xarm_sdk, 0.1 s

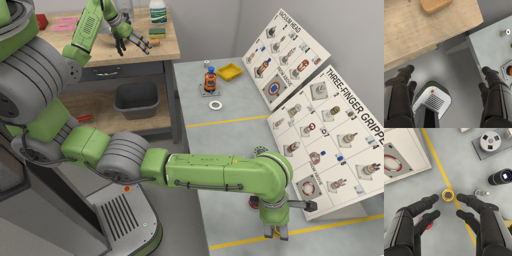R 455 -564 64, 25 -24 -94, -74 -67 -2, 33, tips 18 -25 146, 18 24 146, -18 24 146, -18 -24 146. L 458 353 138, 35 -3 -94, 59 -77 25, 126, tips 18 74 147, 18 -74 147, -18 -74 147, -18 74 147. Base. Camera 152 -595 690, 36 54 -76, 83 -56 0
right.set_servo_cartesian([455.2, -563.5, 63.7, -178.9, -20.2, -48.0])
right.set_gripper_position(221)
right.move_thumb(18.4, -24.6, 145.9)
right.move_index(18.4, 24.3, 145.8)
right.move_middle(-18.4, 24.3, 145.8)
right.move_ring(-18.4, -24.2, 145.9)
left.set_servo_cartesian([457.6, 353.0, 138.3, 165.2, -14.5, 41.6])
left.set_gripper_position(850)
left.move_thumb(18.4, 74.0, 146.6)
left.move_index(18.4, -74.1, 146.5)
left.move_middle(-18.4, -74.1, 146.5)
left.move_ring(-18.4, 74.1, 146.5)
base.move(0.0, 0.0, 0.0)

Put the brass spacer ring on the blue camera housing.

right.set_servo_cartesian([464.3, -573.8, 49.4, -179.1, -9.4, -48.0])
right.set_gripper_position(205)
right.move_thumb(18.4, -21.3, 145.5)
right.move_index(18.4, 19.5, 144.9)
right.move_middle(-18.4, 19.5, 144.9)
right.move_ring(-18.4, -18.9, 145.0)
left.set_servo_cartesian([457.9, 352.3, 138.4, 165.3, -14.5, 41.6])
base.move(0.0, -0.1, 0.0)
